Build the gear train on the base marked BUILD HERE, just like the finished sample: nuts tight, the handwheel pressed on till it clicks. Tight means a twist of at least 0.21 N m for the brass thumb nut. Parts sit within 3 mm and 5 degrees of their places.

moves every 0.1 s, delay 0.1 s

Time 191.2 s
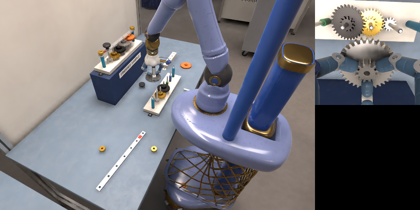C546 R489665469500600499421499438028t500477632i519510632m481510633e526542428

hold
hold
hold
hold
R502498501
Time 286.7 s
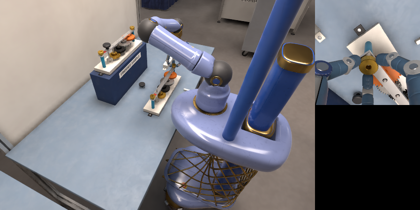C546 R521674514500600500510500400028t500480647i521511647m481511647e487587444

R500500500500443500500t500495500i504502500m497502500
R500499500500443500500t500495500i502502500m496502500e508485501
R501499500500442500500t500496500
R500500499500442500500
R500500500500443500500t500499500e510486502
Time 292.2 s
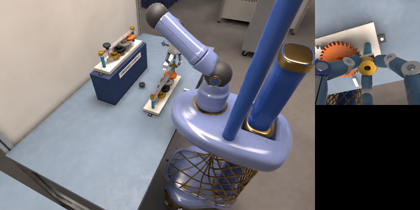C546 R521674513500600501597500525024t500481646i517510646m481509646e496574446

R500499501500558500500m518492491
R500500501500557500500
R501500500500557500500e489516497
R501499500500557500500
R500500500500557500500
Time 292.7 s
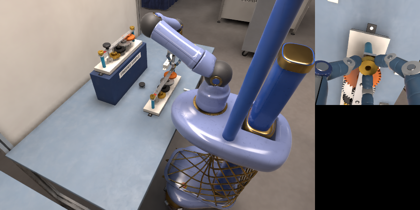C546 R521674514500600501568500427024t500481646i518510646m482511646e490582444

R501500500500557500500e492516499
R500500500499553500500
R500500500499533500500
R500500500500513500500
hold
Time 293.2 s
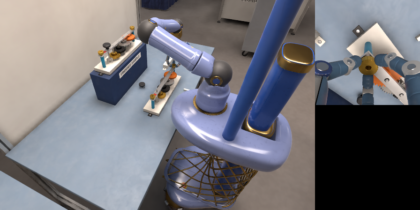C546 R522675514501600500492500400024t500481646i519510646m483511646e487589444

R500499500
R500499500500499500500t500508496i487495494m512492494
R500500500500498500500t500503499i495498498m504497498
R500500500500492500500t500499500i501500500m500501500
R500500500500473500500t500499500i501500500m499501500e503495501
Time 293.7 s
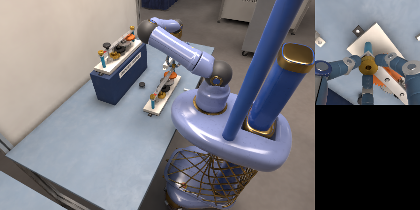C546 R522675514501600500494500400025t500481646i519510647m482511646e487589443

R500500500500454500500t500498500i502500500m499501500
R501500500500444500500t500498500i502501500m499502500e506488501
R501499500500442500500t500496500i503502500m496503500
R500499500500442500500t500496500
R500499500500442500500t500496501m497501500e509485502
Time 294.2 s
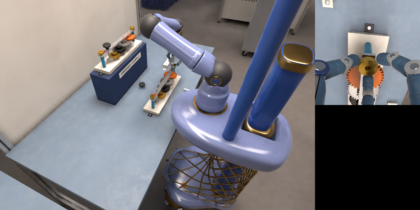C546 R521675514501600500574500433033t500476646i522512647m479513647e489583444

R500500500500442500500
R500500500500443500500e510486503
R500499500500442500500t500499500
R500499500500442500500
R500500500500442500500e514485504
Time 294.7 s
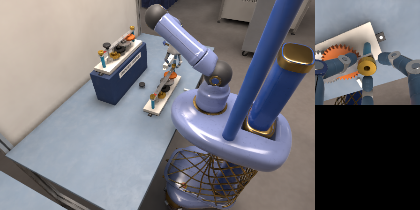C546 R521675513500600501594500535038t500473647i524513647m477514647e495575446

R501500500500443500500
R500499500500443500500e514487504
R500499500500442500500
R500500500499442500500
R500500500499443500500e516488506
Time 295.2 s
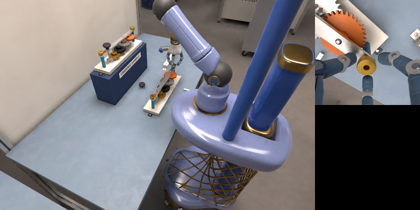C546 R522675513499600501513500599038t500473647i524513647m477514647e503567448

R500499500500443500500
R500499500500442500500
R500499500500443500500e517490505
R500499500500443500500
R500500499500442500500
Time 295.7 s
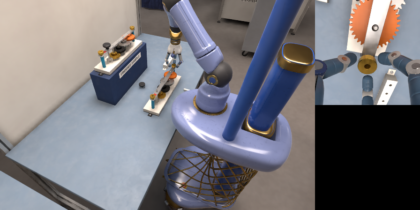C546 R522674513500600500419500558038t500473647i524513647m477514647e513560451

R500500500500442500500
R500500500500443500500e515494505
R500499500500443500500
R500500499500443500500
R500500500500443500500
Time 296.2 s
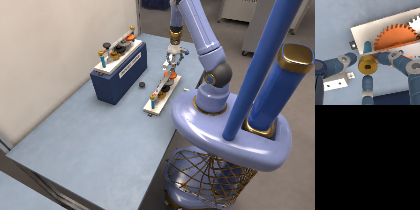C546 R522674514500600499411500455038t500473647i524513647m477514647e522556454

R500500500500443500500
R500499500500446500500e514497505
R500499500500466500500
R500500500500488500500
hold
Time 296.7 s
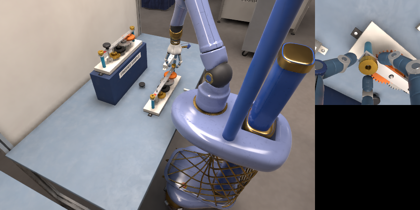C546 R522674514501600500474500403038t500473647i524513647m477514647e530554457

R500500500
Rt500503500i497499500m503498500
R500500500500502500500t500506500i495498500m505497500
R500500500500504500500
R500500500500506500500t500506500i495497500m505497500
R500500500500511500500t500506500i499499500m505497500
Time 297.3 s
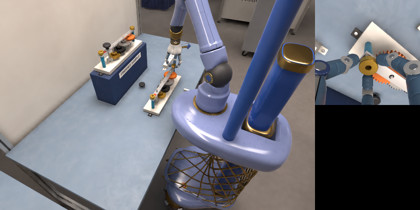C546 R522675514501600500472500404030t500478647i520512647m480512647e530554457

R500500500500528500500t500503500m501499500
R500500500500546500500t500505497i491496496m507496496
R500500500500555500500t500509495i485493493m512492493
R500500500500557500500t500513493i480491490m517489490e480506494
R500499500500557500500m516490491
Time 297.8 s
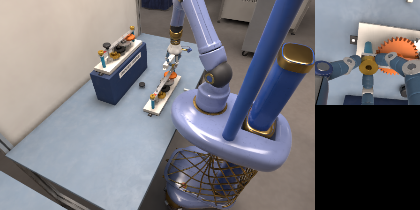C546 R522675514500600499421500439025t500481647i520510647m483511647e525555455

R499499500500557500500
R499499500500557500500
R499499500500557500500e480509494
R499499500500557500500
R499499501500557500500
